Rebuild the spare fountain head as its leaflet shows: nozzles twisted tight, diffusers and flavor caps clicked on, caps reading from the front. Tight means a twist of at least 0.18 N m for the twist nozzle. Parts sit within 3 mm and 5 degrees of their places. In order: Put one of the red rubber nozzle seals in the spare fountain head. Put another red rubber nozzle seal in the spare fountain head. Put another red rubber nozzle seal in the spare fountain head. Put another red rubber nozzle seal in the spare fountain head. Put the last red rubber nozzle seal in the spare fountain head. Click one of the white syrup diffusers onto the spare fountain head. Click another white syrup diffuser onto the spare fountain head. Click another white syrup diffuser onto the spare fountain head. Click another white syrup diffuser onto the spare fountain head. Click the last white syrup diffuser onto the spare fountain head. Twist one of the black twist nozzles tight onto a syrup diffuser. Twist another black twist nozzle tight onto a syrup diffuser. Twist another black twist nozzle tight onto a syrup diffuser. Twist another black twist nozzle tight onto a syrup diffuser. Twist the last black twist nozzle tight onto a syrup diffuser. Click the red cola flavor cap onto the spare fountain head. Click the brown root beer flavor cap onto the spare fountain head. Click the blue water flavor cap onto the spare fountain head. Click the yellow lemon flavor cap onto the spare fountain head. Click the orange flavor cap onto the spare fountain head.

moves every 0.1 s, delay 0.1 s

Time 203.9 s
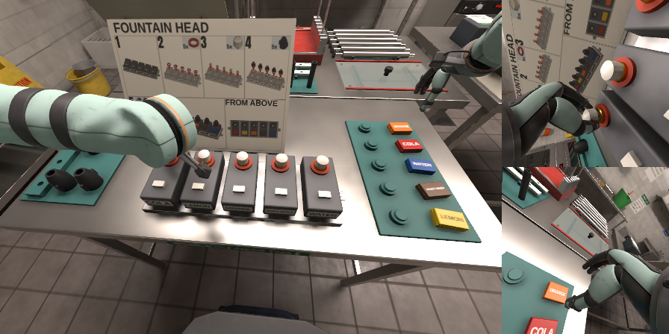C554 R605572354500600500534500594059t513503605i518575605m504575605e620530260 L453579319447584505492501400018t513479605i518447605m503448606e400531288 E505537

hold
hold
L500500499t501483495i499510496m501506497
L500502499t502478493i499513495m501508496
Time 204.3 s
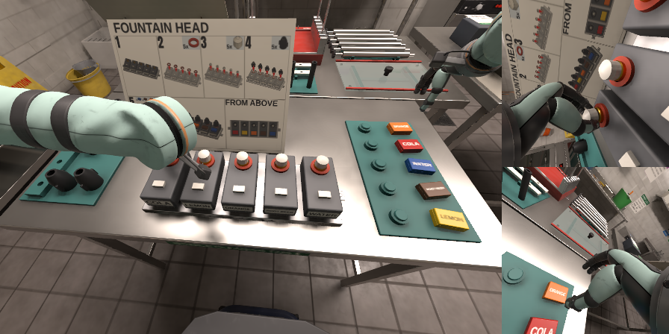C554 R605572354500600500534500594059t513503605i518575605m504575605e620530260 L453579319447584505492501400018t513479605i518447605m503448606e400531288 E505537

L499503499
L499503499t502477492i499514495m500509496
L499503499
L499504499
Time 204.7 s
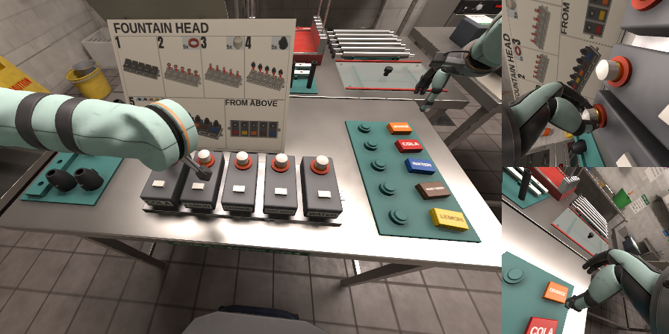C554 R604572354500600500534500594059t513503605i518575605m504575605e619530261 L453580319447584505492501400017t512478604i517448605m503448605e400532289 E505537

hold
L498502499
L498500499
L498497499
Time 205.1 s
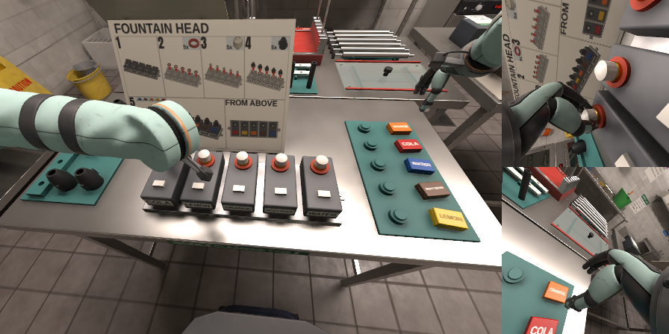C554 R605572354500600500534500594059t513503605i518575605m504575605e619530261 L453580320447584505492501400017t511478604i517448605m502448605e400532289 E505537

L498497499
L499497499
hold
hold
hold
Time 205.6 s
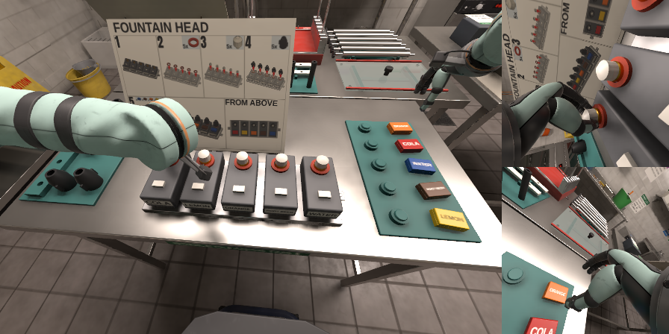C554 R605572354500600500534500594059t513503605i518575605m504575605e620530260 L453580319447585505492501400018t512479604i517447605m503448606e400532288 E505537

L499498499t501488497i500507498m501505498
L499499499t499500500i500501500m500501500
Lt500501500i500499500m500499500
L499498499t500501500i500498500m500498500
L499491498t500501500i500498500m500498500
L499484498500500498500t500502500i500497500m500497500
L498483499499500490500t500508500i500491500m500490500
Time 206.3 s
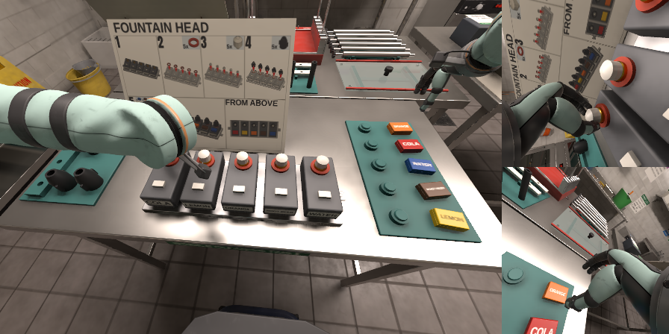C554 R605572354500600500534500594059t513503605i518575605m504575605e620530260 L453577319448585505492501400023t513481605i517444605m503445606e399529287 E505537

L497485499498500480500t500510500i500488500m500487500
L496487499498500474500t500507500i500490500
L495488500498500472500
L496489500498501475500m501498499
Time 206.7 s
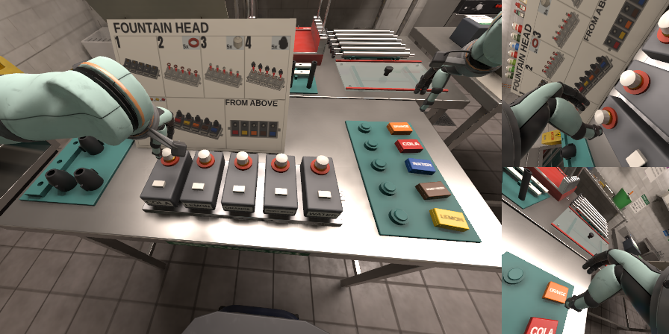C554 R605572354500600500534500594059t513503605i518575605m504575605e620530260 L452572319481598502493500400043t512489605i517433605m503433606e386532276 E505537

L497490500498501479500
L498493500499500487500
hold
Lt500499500
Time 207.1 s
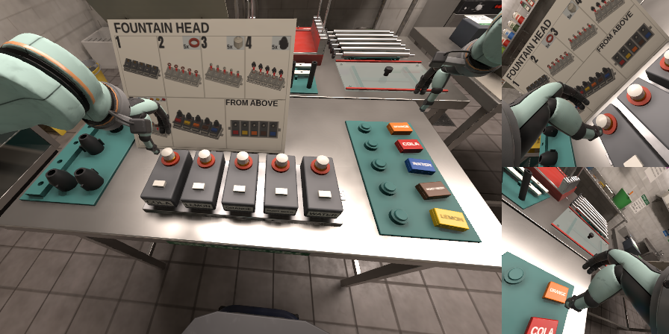C554 R605572354500600500534500594059t513503605i518575605m504575605e620530261 L452569319500600500492500400044t512489605i517433605m504433605e380532268 E505537

hold
L499498499t500502500i501497500m500497500
L490494501t500508500i501492500m500492500
L479491505500499500500t500510500i500491500m500491500
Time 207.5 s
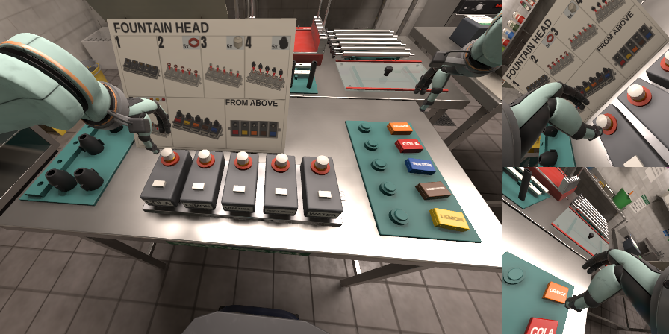C554 R605572354500600500534500594059t513503605i518575605m504575605e620530260 L450569320500600500492500400048t512491605i518430606m504430605e379532266 E505537

L465494510500497500500i500493500m500493500
L453499514500495500500
L448503516500495500500
L447505516500494500500
